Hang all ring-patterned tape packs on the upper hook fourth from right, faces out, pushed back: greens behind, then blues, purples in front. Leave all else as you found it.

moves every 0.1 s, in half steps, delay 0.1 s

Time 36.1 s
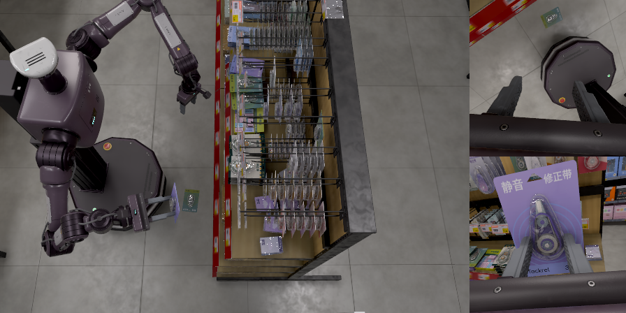C568 R461819337594518528526511404040e356868317 L457917472489598483439480424064e425814537

L487558468485530484500
L488556466485530484500
L488554466485530486500
L489556467485530486500e507548498
L488558466484530485500
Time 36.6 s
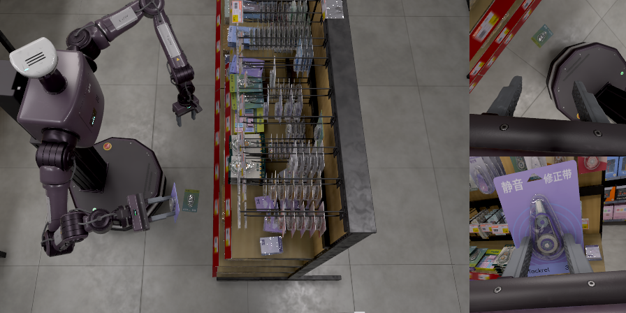C568 R461819337594518528526511404040e356868317 L454933462496596471417481448064e427824537

L487558468484528485500
L488558466484528485500
L488556466484530485500e503554490
L488556469486530485500
L490558470486528485500
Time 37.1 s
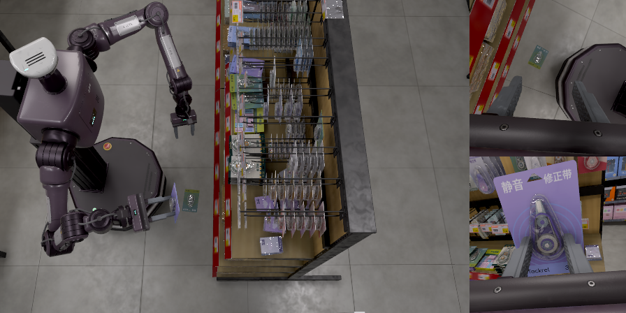C568 R461819337594518528526511404040e356868317 L451951451498590457403488479064e428838534

L488558469484530485500
L487556468484530485500e498556479
L487552470485528486500e495554479
L488542476488522489500
L492530481492516491500
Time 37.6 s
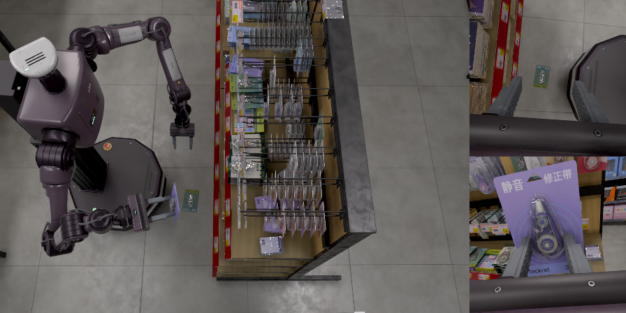C568 R461819337594518528526511404040e356868317 L448965444496585447400498504064e429850528

L494514491
L498504499498502499500
L499498502
R498498503
hold
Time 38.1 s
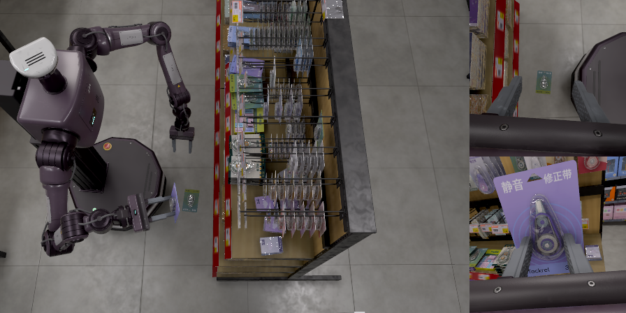C568 R461819337594518528526511404040e356868317 L448967442496584446400500508064e429852526

hold
R498498503 L500498500
R496496505
hold
R498496503
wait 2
R498500503 L499502502
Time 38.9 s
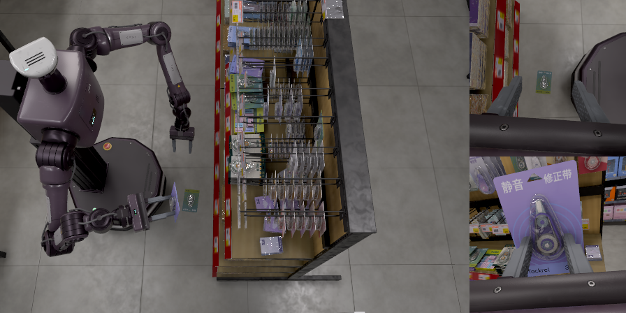C568 R461819337594518528526511404040e356868317 L448967442496584446400500508064e429852526

R498504503e500504497 L499506502e502506497
R498510503e500510497 L499510502e502512497
R497516500e501518498 L499516502e501520498
R497522500e501524498 L499524502e501526498
R498530503e501530498 L499530502e501534498
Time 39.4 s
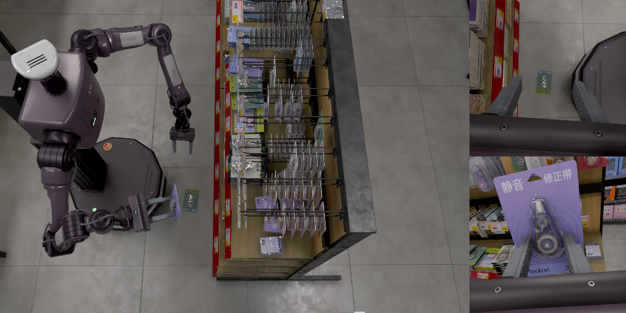C568 R461823337594518528526511404040e356872317 L448971442496584446400500508064e429856526

R498534503e501534498 L500534500e501538498
R498540503e500540500 L499542502e500544497
R498546503e498544503 L499548502e501548496
R498548503e498548503 L499548502e499548494
R496544502e500544503 L499544502e501546496
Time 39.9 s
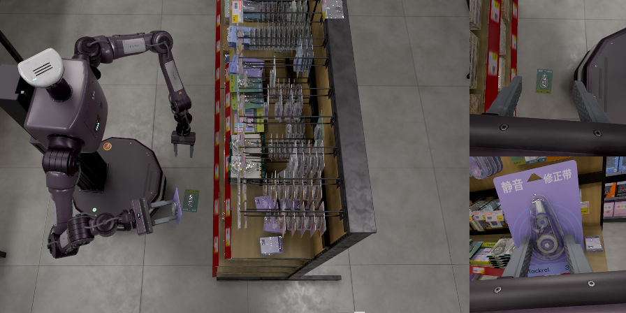C568 R461835337594518528526511404040e355884318 L448983442496584446400500508064e429868526

R498540503e500540500 L499542502e500544497
R498538503e501538498 L497540500e500542497
R499538502e501538498 L497538500e501540498
R499538502e501538498 L499538502e501540498
R498536503e500536497 L499538502e501540498
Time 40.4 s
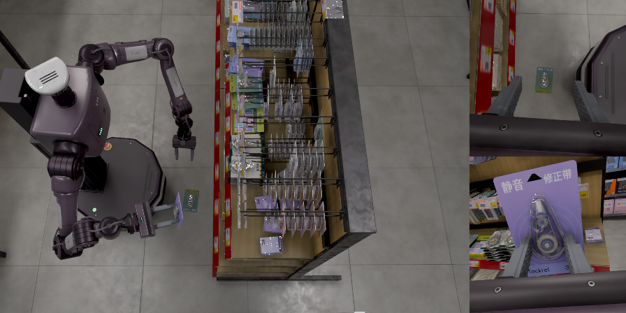C568 R461848337594518528526511404040e355896318 L448996442496584446400500508064e429880526

R496538502e501538498 L499538502e501542498
R496540502e500542500 L500540500e501544498
R499542502e500542500 L500542500e500544497
R499538502e501538498 L499540502e501542498
R498536503e501538498 L499538502e501540498
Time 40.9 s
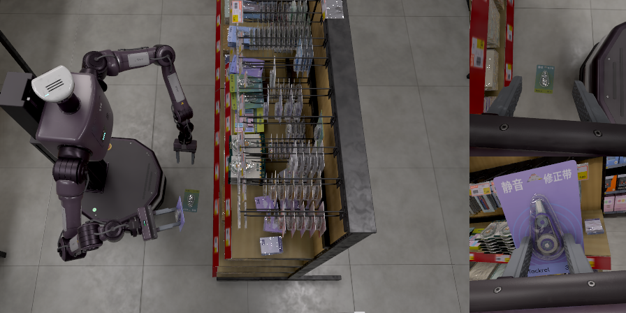C568 R461859337594518528526511404040e355907318 L448999442496584446400500508064e429891525

R498536503e501536498 L499536502e501540498
R498540503e500540500 L499540502e500542497
R497540500e500540500 L499540502e500542497
R497536500e501538498 L498538499e501542498
R498536503e502536497 L500538500e501540498
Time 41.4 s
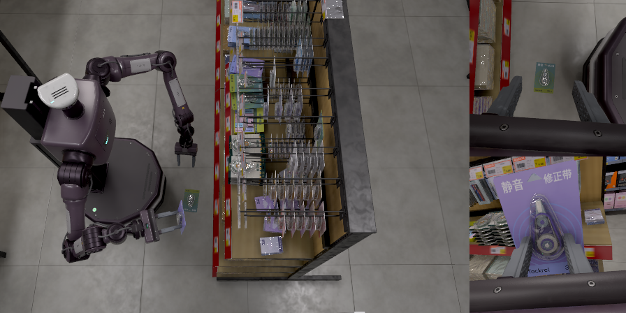C568 R461870337594518528526511404040e355918318 L448999442496584446400500508064e429902525

R498540503e500540500 L499542502e501542498
R498540503e500540500 L499540502e501542498
R499536502e501538498 L499538502e500540500
R499538502e500538500 L499540502e501542498
R498538503e500538500 L500538500e500542497
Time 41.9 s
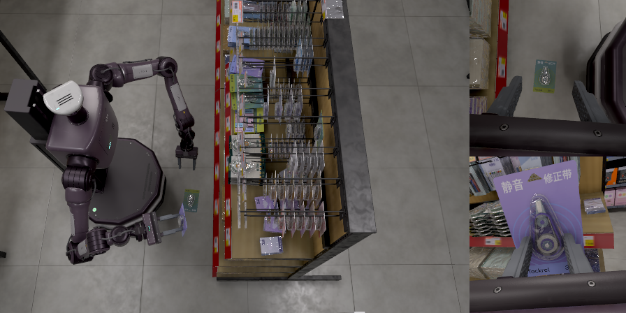C568 R461881337594518528526511404040e355930318 L448999442496584446400500508064e429914525

R498536503e500538500 L498536499e501540498
R497534500e501536498 L499534502e500538500
R497536500e501538498 L499538502e501540498
R498538503e500540500 L500540500e501542498
R499540502e500540500 L499540502e501542498
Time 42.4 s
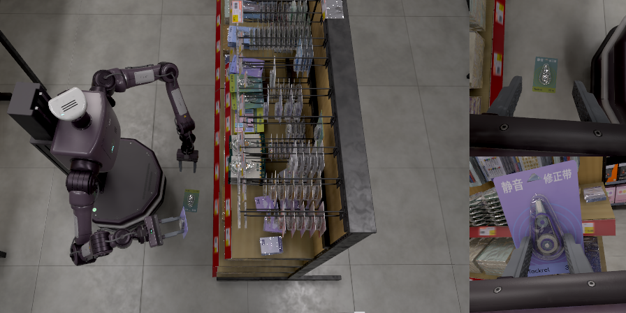C568 R461892337594518528526511404040e355941318 L448999442496584446400500508064e429925525

R499538502e501538498 L499538502e501540498
R498536503e500538497 L500538500e500540500
R498538503e500538497 L500538500e500542500
R499540502e500542500 L499542502e501544498
R499542502e500542500 L499542502e500544497
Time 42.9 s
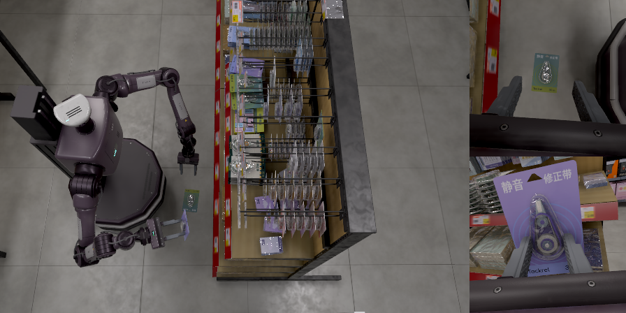C568 R461903338594518528526511404040e355952318 L448999442496584446400500508064e429936526

R499540502e500540500 L500540500e501542498
R497538500e501540498 L500538500e501542498
R497536500e501538498 L500538500e500542500
R498534503e502536497 L499536502e500538500
R498528503e502530494 L499530502e500534503
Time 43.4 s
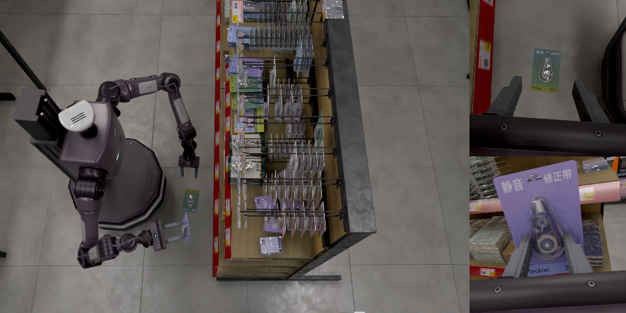C568 R461914337594518528526511404040e356963318 L448999442496584446400500508064e429947526

R499522502e502524494 L500522500e500528503
R499516502e502518497 L500516500e500520500
R499510502 L500512500
hold
hold
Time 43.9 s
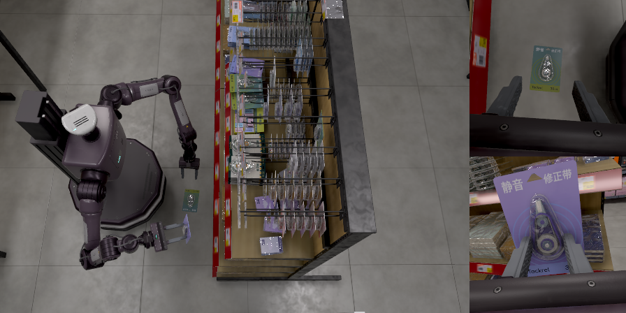C568 R461918337594518528526511404040e356967317 L448999442496584446400500508064e429952526

L499500502
hold
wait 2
R499506502e501508498 L500506500e500508500
R499518502e501520498 L500518500e501522498
R499532502e500532500 L500532500e501534498
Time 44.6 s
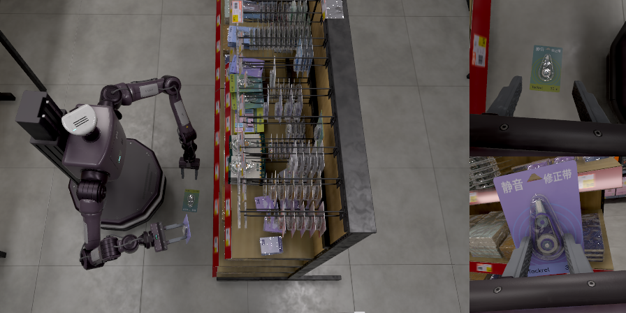C568 R461922337594518528526511404040e356970317 L448999442496584446400500508064e429954526

R496542502e498542503 L500544500e500544497
R496548502e498550506 L499552502e499550494
R499544502e499544502 L499544502e500544497
R499542502e500540500 L498542499e501542498
R499538502e501540498 L500540500e501542498
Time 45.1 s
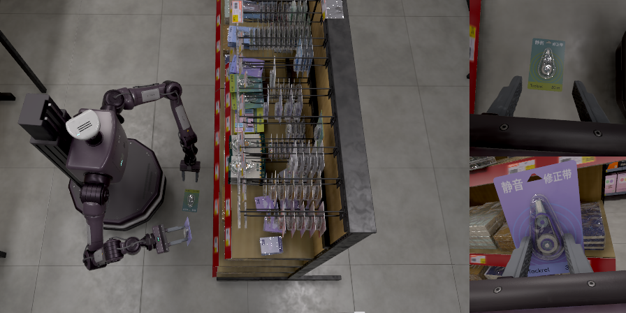C568 R461933337594518528526511404040e355982318 L448999442496584446400500508064e429966525

R499538502e500540500 L499540502e500542500
R499536502e500538500 L500536500e500540500
R499536502e500538500 L500536500e500540500
R499538502e500538500 L500538500e501540498
R499536502e501538498 L499538502e501540498
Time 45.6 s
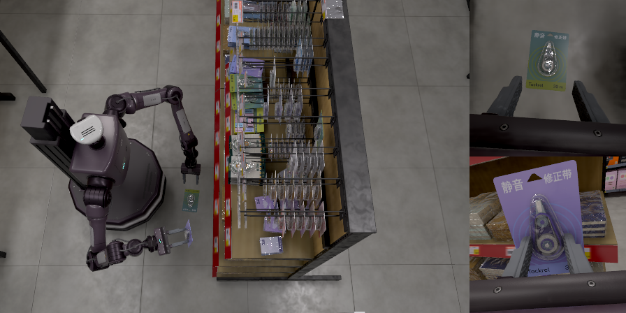C568 R461946337594518528526511404040e355993318 L448999442496584446400500508064e429977525

R499528502e502530494 L500530500e500534503
R499514502e503516492 L500514500e501522506
L500502500
hold
hold
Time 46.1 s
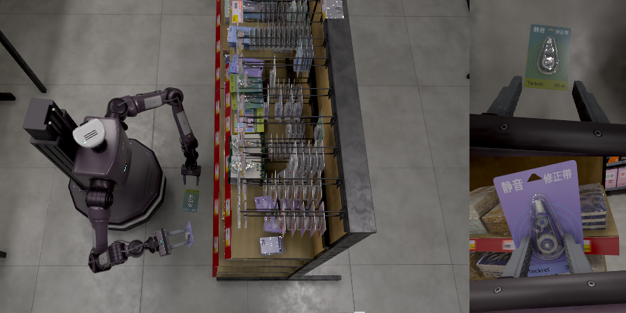C568 R461948337594518528526511404040e356997317 L448999442496584446400500508064e429982526

hold
L500504497
L497526480
L495550464
L493568452500502500500
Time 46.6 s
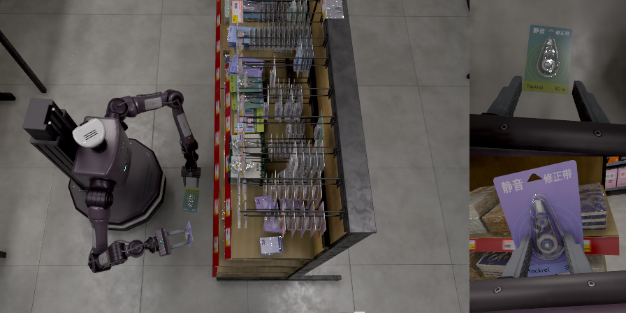C568 R461949337594518528526511404040e356997317 L447999438495584446400500508064e429987521

L496572452
L495564456
L496552465
L498538476
L499526484
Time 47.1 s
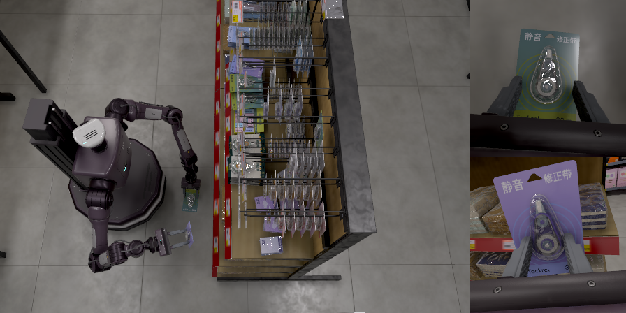C568 R461949337594518528526511404040e356997317 L446999427495584446400500509064e427999506

L500514493
hold
hold
L499500502500500500469
hold
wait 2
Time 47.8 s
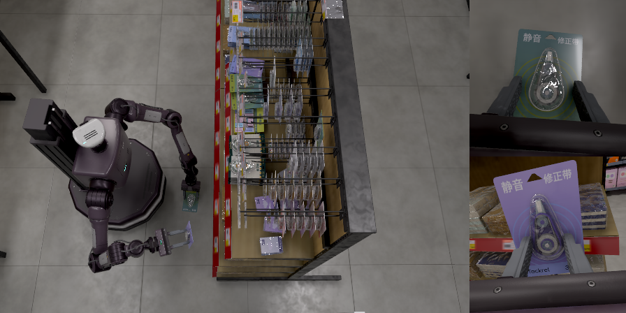C568 R461949337594518528526511404040e356997317 L446999426495584446400500509062e426999504

hold
hold
hold
hold
L500496500e505494496
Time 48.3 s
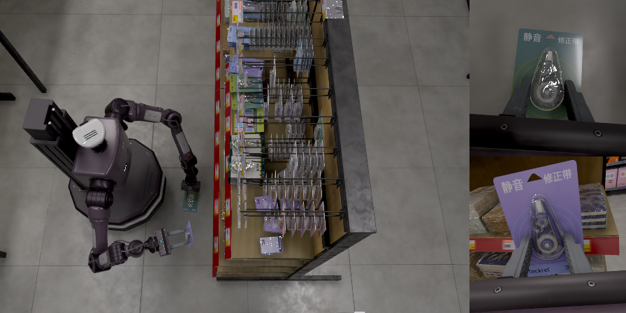C568 R461949337594518528526511404040e356997317 L446999426495584446400500509040e426999504

L499476502e513480510
L500454503
L500438510
L499428514
L502422517
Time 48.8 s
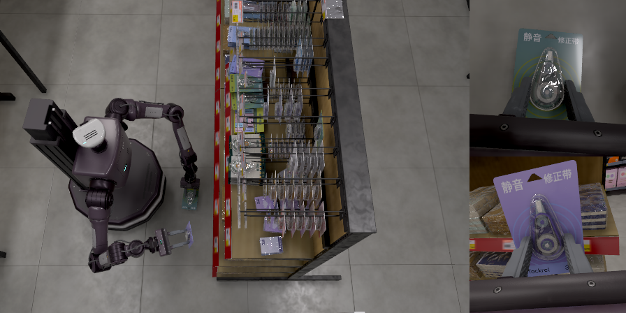C568 R461949337594518528526511404040e356997317 L446999428496584446400500508040e430992513

L501424518e511448543
L501440516e507458530
L501460508e503472520
L500478503
hold
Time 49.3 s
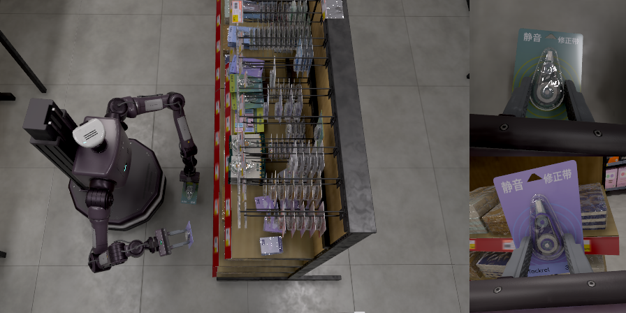C568 R461949337594518528526511404040e356997317 L446999432495584446400500509040e431983521

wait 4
L500500500
hold
hold
hold
R497496500 L500498500
R497492500 L500492500
R499486502e500486500 L500486500e501488498
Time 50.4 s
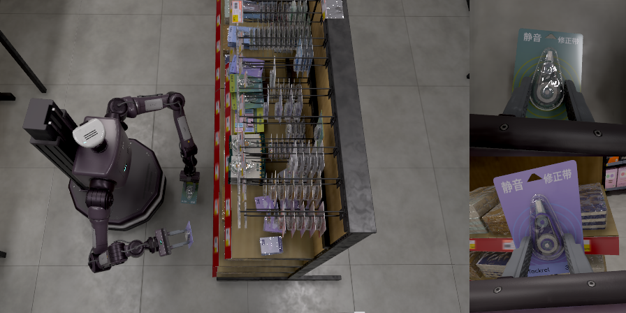C568 R461948337594518528526511404040e356997317 L446999432495584446400500509040e431982521

R499478502e499478502 L500480500e500480497
R498472503e499474502 L500474500e500474497
R498468503e500470500 L500468500e501470498
R499462502e501464498 L500462500e500464500
R499456502e501458498 L500456500e499460502
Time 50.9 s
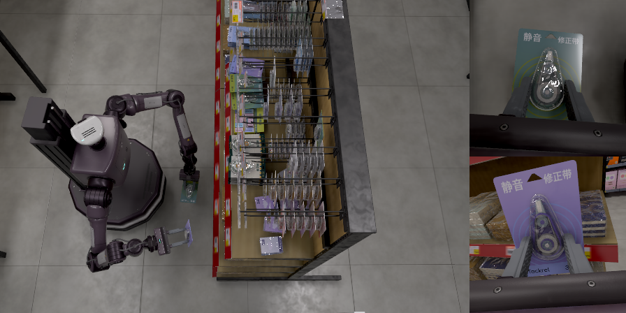C568 R461940338594518528526511404040e356989317 L446999432495584446400500509040e431975521

R499450502e501452496 L500450500e500456503
R499450502e501452496 L499452502e500456503
R499454502e501456498 L499456502e500458500
R499456502e500458500 L500456500e500460500
R497458500e500460500 L500458500e501460498
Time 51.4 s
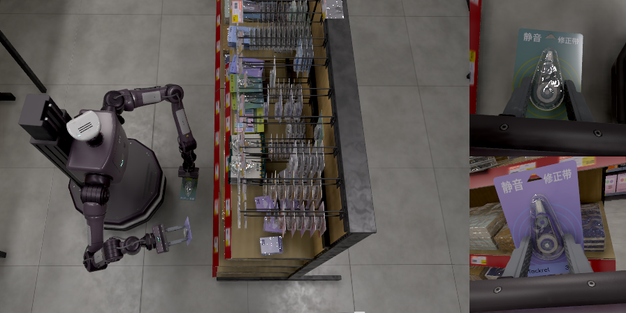C568 R461926337594518528526511404040e356976316 L447999431495584446400500509040e431962521

R497462500e499464502 L499464502e500464497
R499460502e499462502 L497462500e500464497
R499454502e501456498 L498456499e500458500
R498456503e501458498 L500456500e501458498
R498460503e500462500 L499460502e501462498
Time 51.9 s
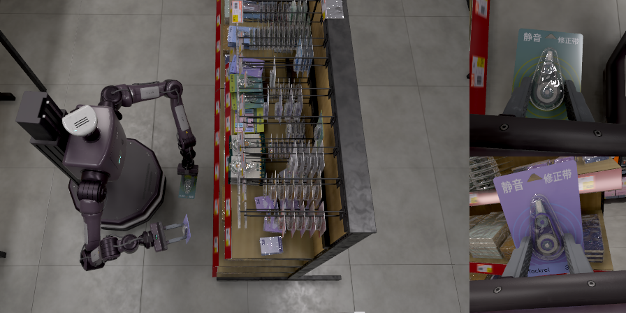C568 R461915338594518528526511404040e356965316 L446999432495584446400500509040e431951521

R499462502e499464502 L500462500e500464497
R499458502e500460500 L500458500e500462500
R499458502e500460500 L499458502e500460500
R499460502e500460500 L499460502e501460498
R497460500e500462500 L500462500e500462497
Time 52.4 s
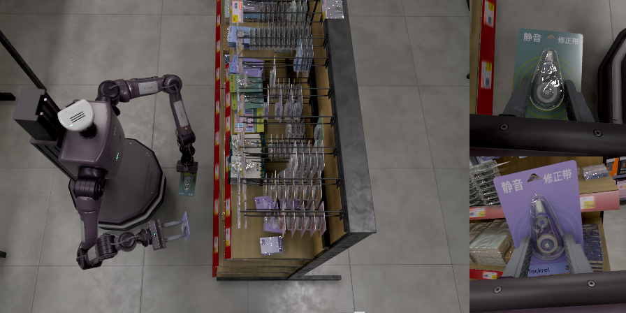C568 R461904337594518528526511404040e356954316 L446999431495584446400500509040e431940521

R497460500e500460500 L500460500e500462497
R498456503e501458498 L499456502e500460500
R498460503e500460500 L499460502e501462498
R498460503e500462500 L500464500e500464497
R499456502e501458498 L500458500e501462498
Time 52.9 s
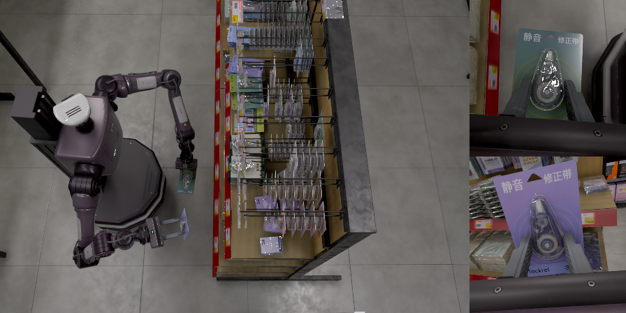C568 R461895337594518528526511404040e356944316 L447999431495584446400500509040e431929521

R499460502e500460500 L500460500e501462498
R499460502e500460500 L499460502e500462500
R499458502e500460500 L497460500e500462500
R496458502e500460500 L500460500e501462498
R496462502e499462502 L499462502e500464497
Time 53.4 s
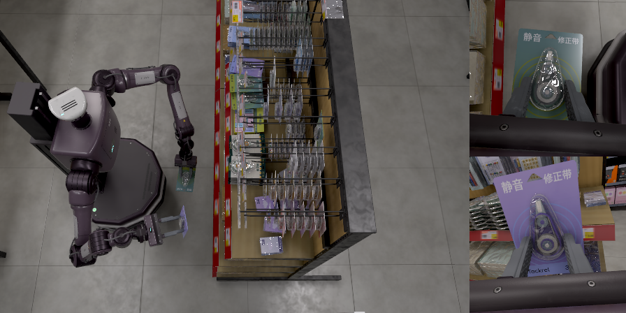C568 R461883337594518528526511404040e356933316 L447999431495584446400500509040e431919521

R499460502e500460500 L499460502e501460498
R499458502e500460500 L499460502e501462498
R498458503e500460500 L500458500e501462498
R498458503e500460500 L500458500e501462498
R499458502e500460500 L499460502e501462498
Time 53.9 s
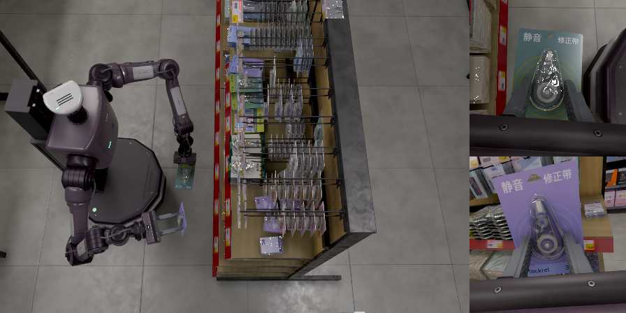C568 R461873338594518528526511404040e356922316 L447999431495584446400500509040e431908521

R499456502e501458498 L499458502e501460498
R496458502e500460500 L499460502e501462498
R496460502e500460500 L499460502e501462498
R498460503e500462500 L497460500e500462497
R499460502e500460500 L500460500e500462497
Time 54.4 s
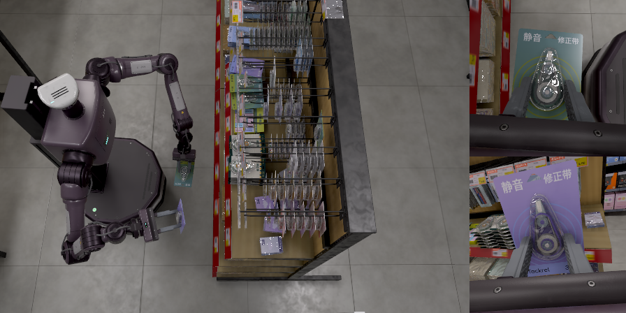C568 R461862337594518528526511404040e356911316 L446999431495584446400500509040e431897521

R499458502e500460500 L500460500e500462497
R499458502e500458500 L499458502e501460498
R498460503e499462502 L499462502e500462497
R496466502e496466505 L499468502e499464494
R496474502e498472503 L497474500e500472493
